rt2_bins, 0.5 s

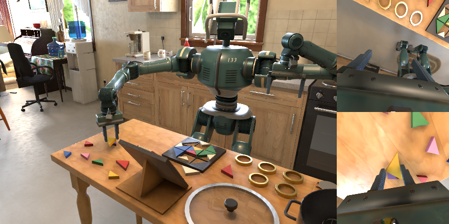R 566 -359 60, 0 0 -100, 81 -59 0, 41. L 255 318 282, 0 0 -100, 0 -100 0, 110. Base. Camera 1368 364 590, -82 -44 -36, -46 89 -1

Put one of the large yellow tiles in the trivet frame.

0 101 176 128 128 128 55 164 128 128 128 128 128 128 0 128 128 128
